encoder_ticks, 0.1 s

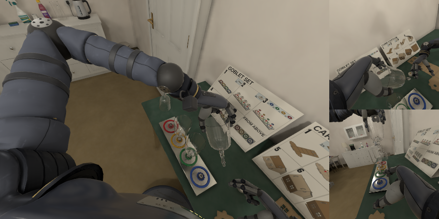R joints -50 34 21 122 114 -62 -40, 226 -215 116, -19 79 -59, 89 40 24, 92, tips 15 -7 124, 24 101 126, 6 100 126, -10 40 66, -21 39 59. L joints 106 37 -104 128 77 -28 48, 373 -61 328, -16 -36 -92, -51 83 -23, 69, tips 15 -6 125, 24 -89 126, 6 -90 125, -10 -43 56, -22 -42 51. Torso joints 744. Base. Head 20 51. Camera 121 26 670, 59 21 -78, 34 -94 0
1484,2436,2287,3431,3343,1348,1597,92,15,-7,124,24,101,126,6,100,126,-10,40,66,-21,39,59,3250,2464,868,3500,2928,1733,2597,69,15,-6,125,24,-89,126,6,-90,125,-10,-43,56,-22,-42,51,744,0,0,2048,2276,2633

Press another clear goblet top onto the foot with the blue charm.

1486,2437,2284,3429,3342,1346,1595,92,15,-7,124,23,100,126,6,100,126,-10,40,66,-21,39,59,3258,2419,868,3530,2850,1690,2613,54,17,-40,120,23,-73,125,6,-73,123,-10,-42,56,-21,-42,51,744,0,0,2048,2274,2633
